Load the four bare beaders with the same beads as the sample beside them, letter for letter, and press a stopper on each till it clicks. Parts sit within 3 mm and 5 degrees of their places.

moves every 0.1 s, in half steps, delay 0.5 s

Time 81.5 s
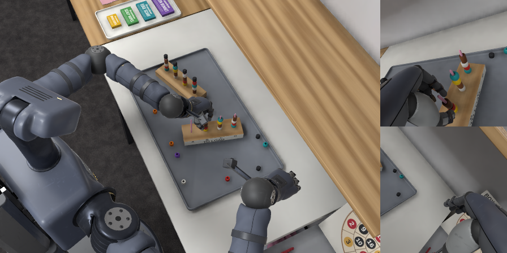C558 R548761362500600500572500570096t515488623i521606624m504606625r487607622l472604602e510739271 L506803443518598491442504419015t515474624i515432626m507456571r491460563l478460555e418761476

L475494554l500501501
L467528572497500502500
L467554572
L474562560497500502500
L484558536l501500500e470518509
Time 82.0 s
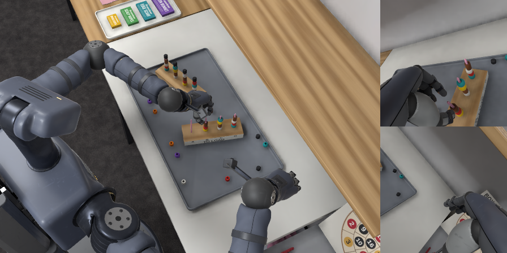C558 R548761361500600500572500570096t515488623i521606624m504606625r487607622l472604602e510738271 L505794446517598491442503419015t515474624i515432626m506457574r490460566l479461559e417755478

L493544515
L498524504
hold
hold
hold
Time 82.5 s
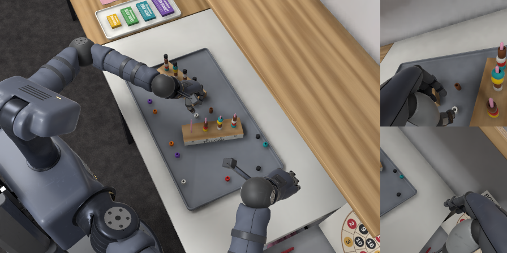C558 R548761362500600500572500570096t515488623i521606624m504606625r487607622l472604602e510739271 L498806462515598489442500419015t515474624i515432626m506457574r490460566l478461560e403761484

L503516498
L507532495
L504540495
L502536499t500496500i500506500
L500526500t500495500
L500514500i500507500
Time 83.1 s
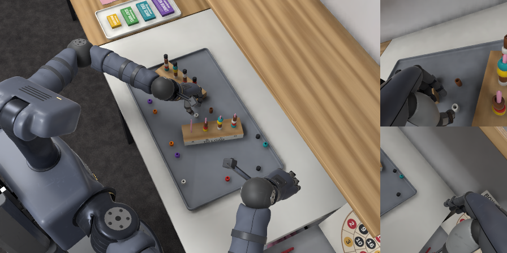C558 R548761362500600500572500570096t515488623i521606624m504606625r487607622l472604602e510739271 L497809462515598489442500419015t515474624i515432626m506457574r490460566l479461560e403762484

L499506498t500496500i501507500
Lt500496500i501507500
Lt500496500i501507499
Lt500498499i500505498
L500498500t501494498i501507497m500500498r500500497l500500498
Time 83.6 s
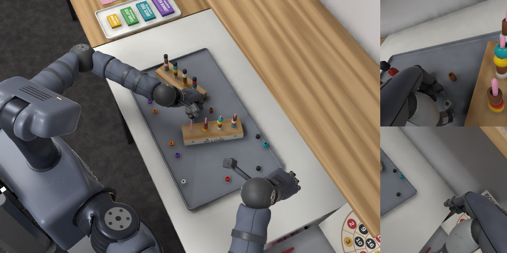C558 R548761362500600500572500570096t515488623i521606624m504606625r487607622l472604602e510739271 L498818462515598489442500419009t515471624i515437626m506457574r490460566l479461560e403767482

L500486500m500500497
L502470499t501492498l501500497
L503448491t501494499m500500497r500500497e511472505
L508428477502500499500m500500497l501499498e521462502
L514416464e532458497
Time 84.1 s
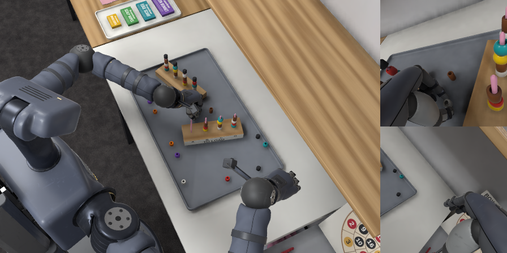C558 R548761362500600500572500570096t515488623i521606624m504606625r487607622l472604602e510739271 L498818462515598489442500419005t515469625i516442626m506457574r490460566l479461560e403767482

L515412455502500499500t501493498m500500497r500499498l500499498
L516414450503500498500
L518422449
L517444454r500499498l500500499
L514468464
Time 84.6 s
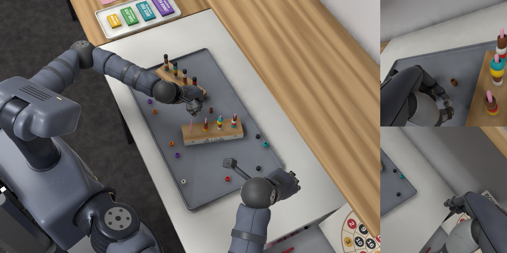C558 R548761362500600500572500570096t515488623i521606624m504606625r487607622l472604602e510739271 L500806458516598490442501419005t515469625i516442625m506456569r490460562l479460556e407760482

L508486480
hold
hold
hold
L507508495498500501500
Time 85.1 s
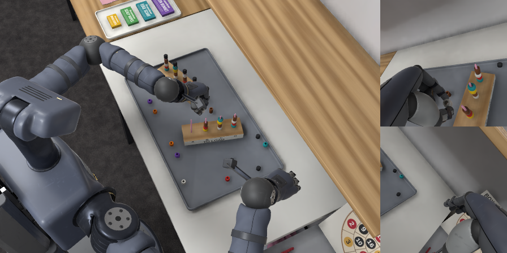C558 R548761362500600500572500570096t515488623i521606624m504606625r487607622l472604602e510739271 L504787446517598491442503418004t515468624i516442625m506456567r490459560l478460554e418752478

L511516492498500504500
L510520493
L504520499
L498520501
L498522501t501495499i501505499e496508501
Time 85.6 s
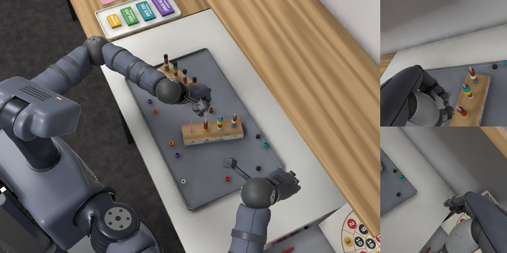C558 R548761362500600500572500570096t515488623i521606624m504606625r487607622l472604602e510739271 L505786444517598491442503418004t515468624i516442625m506456567r490459559l478460554e419752477

L500530500t500498500i500502500e497510500
L500536500t500501500i500499500e496514501
L498528501t500502500i500498500
L500514500t500503499i500497499
L500504500t500504500i499496500
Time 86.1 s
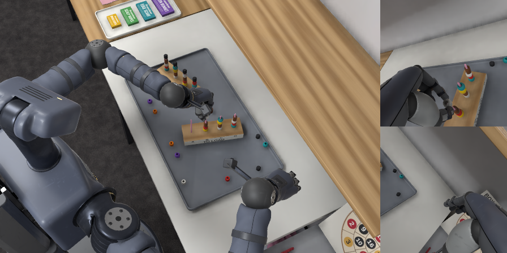C558 R548761362500600500572500570096t515488623i521606624m504606625r487607622l472604602e510738271 L506791443515598490442501418004t515468624i516442625m506456567r490459559l478460554e420755476

Lt500505500i499493500m500500502r500500502l500500502
Lt500502500m500501504r500500503l500500503
Lm500502504r500500504l500500503
Li500498500m500501504l500500503
Ri499500500m500493500r500499500 Lr500500502
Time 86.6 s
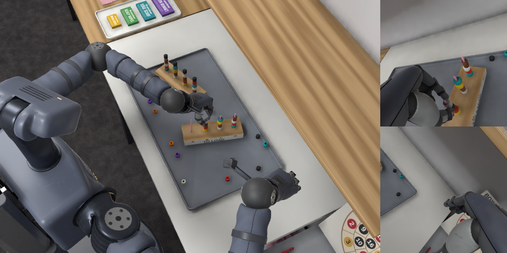C558 R548761362500600500572500570096t515488623i521606624m504606625r487607622l472604602e510739271 L506798443515598490442501418008t515471624i516440625m506456567r490459559l478460554e419757476

Ri497500500m500467494r500480501l501492504 Lr500500502
Ri495500500m501444473r501448487l503463506 Lm500499502l501500501
Ri495500500m502448457r502437457l507439486
Rm501471460r502457447l506445457 Lr500501501
Rr502485460l504473453 Ll500501501
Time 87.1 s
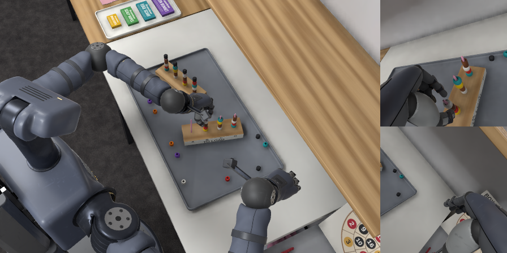C558 R548761362500600500572500570096t515488623i521606624m504606625r487607622l472604602e510739271 L506798443515598490442501418013t515474624i515433626m506458571r490459563l478460557e419757476

Rm501498491r501498486l501496471 Lr500501501
Rm501500495r500500498l500501493
Rr500500497l501500497
Rl500500498
Rm500500499r500500498
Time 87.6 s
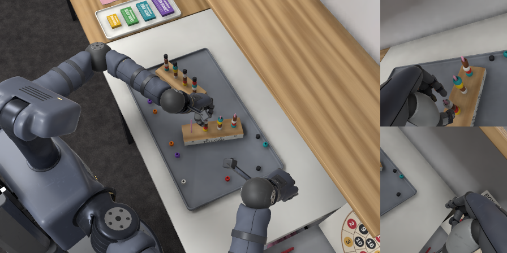C558 R548761362500600500572500570072t515488623i516605624m505545586r489541584l478543590e510739271 L506798443515598490442501418014t515474624i515432626m507457574r490459565l479460559e419757476

Rr500500499
hold
hold
hold
hold
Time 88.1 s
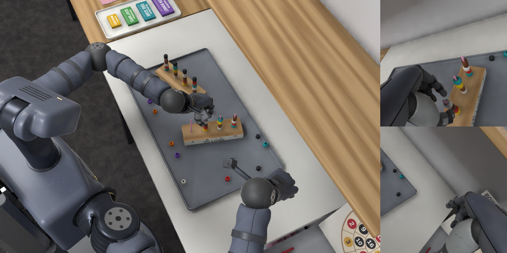C558 R548761362500600500572500570072t515488623i515605624m506544575r490540566l479539560e510739271 L506798443515598490442501418014t515474624i515432626m507457574r490460566l478461559e419757476

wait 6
Rt500502501i500494502 L498478501
Rt500510502i500484502 L492456503
Rt500512501i500484501 L470444516
Rt500513501i500489500 L445442529
Ri500491499 L428444540e435468543
Ri500488500 L422448545
Rt500503498i500488500 L419452544
Rt500507499i500488500 L419458544
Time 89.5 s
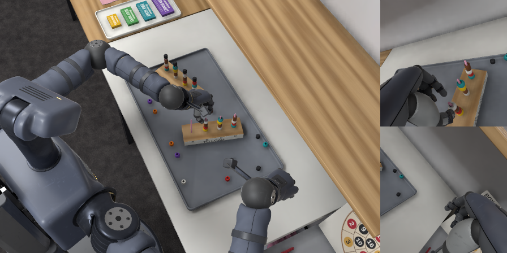C558 R548761362500600500572500570062t515492624i515594626m506544575r490540566l479539560e510739271 L505792444516598490442501418014t515474624i515432626m507457574r490460566l478461559e419755476

Rt500510500i500489500 L424470541
Rt500511500i500495500 L433480537
Rt500511500i500495500 L459492521
Rt500510500 L487498506
Rt500511500
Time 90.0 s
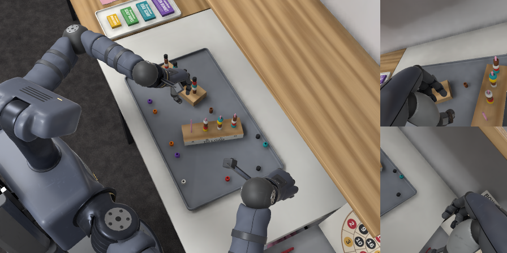C558 R548761362500600500572500570038t515506624i515575625m506544575r490540566l479539560e511740271 L483777456516598491442502418014t515474624i515432626m507457574r490460566l478461559e398748488

Rt500502499i500495499m500500499
Rt500502500i500499500m499500500
R496498505t500502500i500498500
R490500524500494500500t500502500i500502500e516502516 L498500501
R483504549501488502500t500503499i500498499e531510534
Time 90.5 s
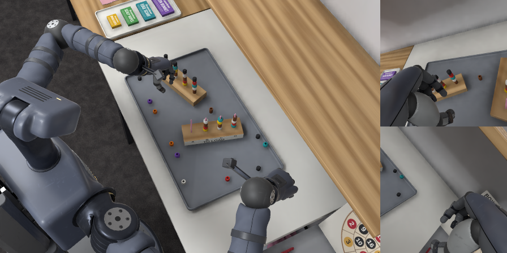C558 R548761362500600500572500570018t515522625i515567625m506544574r490540566l479539560e511740271 L474774461516598490442501418014t515474624i515432626m507457574r490460566l478461559e388747491

R473510573500480503500t500502500i500501500e546520556
R465516590501474504500m501500500
R460518596501470504500i499502501
R459522595501468504500
R458524590501464504500
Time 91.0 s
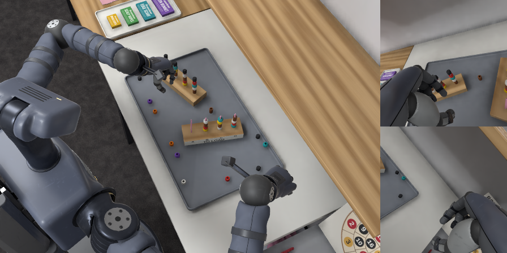C558 R547761365500600500570500572014t515525624i516566625m506543574r490540566l479539560e512740273 L474774461515598490442501418014t515474624i515432626m507457574r490460566l478461559e388747491

R459528587501464504500
R461528584501464504500e524524573
R462528582502464506500e519520577
R463528580502464506500e515522577
R463530577501464504500e511524575
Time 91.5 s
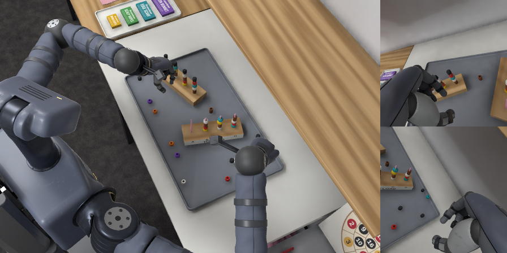C558 R536766391495600499545503589013t515527624i515567626m507544574r490540566l479539560e527749296 L474774461515598490442501418014t515474624i515432626m507457574r490460566l478461559e388747491

R465532576501466504500
R468532576502466506500
R468534576502464506500
R468536576501464504500
R466538577501464504500
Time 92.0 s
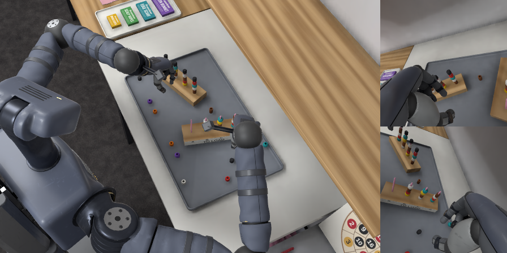C558 R525774413491600497513504599013t515527624i515567626m507544574r490540566l479539560e532755317 L474774461515598490442501418014t515474624i515432626m507457574r490460566l478461559e388747491

R467540579502464503500
R470544582503466505500
R472548583502466506500
R475554583501466504500
R481556584502468503500
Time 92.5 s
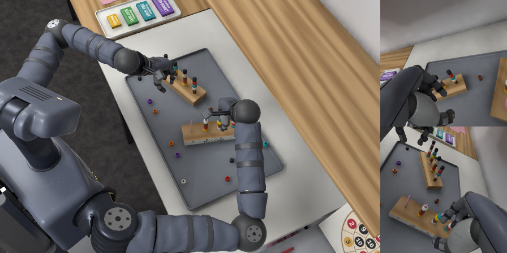C558 R517783434488599493479504598013t515527624i515567626m507544574r490540566l479539560e531761339 L474774461515598490442501418014t515474624i515432626m507457574r490460566l478461559e388747491

R493558578502472503500
R505558570501474502500
R516550550501480502500
R522538531500488500500
R519520513502494499500
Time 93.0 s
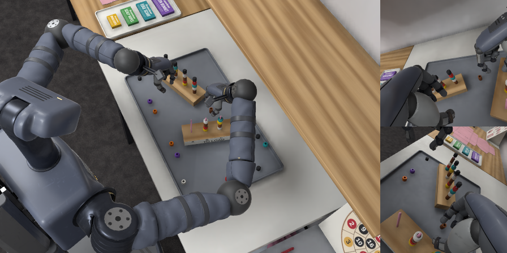C558 R510795454485598490452502588013t515527624i515567626m507544574r490540566l479539560e524765360 L474774461515598490442501418014t515474624i515432626m507457574r490460566l478461559e388747491

hold
R503500498
hold
R500502500
R497514500
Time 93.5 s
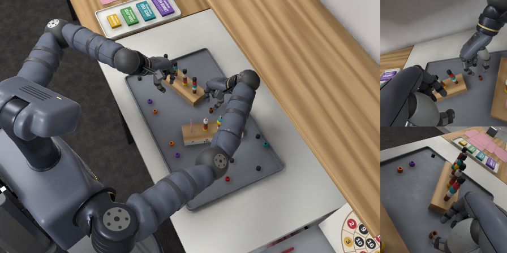C558 R513809468485598488436500577013t515527624i515567626m507544574r490540566l479539560e508761385 L474774461515598490442501418014t515474624i515432626m507457574r490460566l478461559e388747491

R495530496
R495538496
R499536498t499503500i500496500
R499528498t500505500i501493500
R500518500t500505500
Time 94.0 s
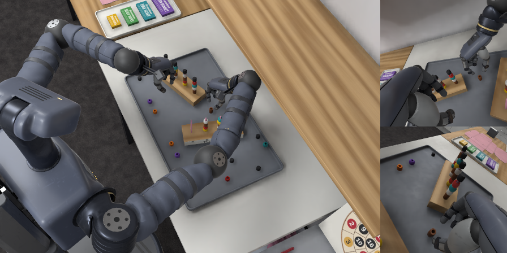C558 R513809468486598488436500577013t515527624i515567626m507544574r490540566l479539560e508762385 L474774461515598490442501418014t515474624i515432626m507457574r490460566l478461559e388747491

Rt500505500i501493500
Rt500504500i501494500
Rt500504500i501493500
Rt500503499i500495498
Rt501506498i501493497m500500497r500500497l500500498
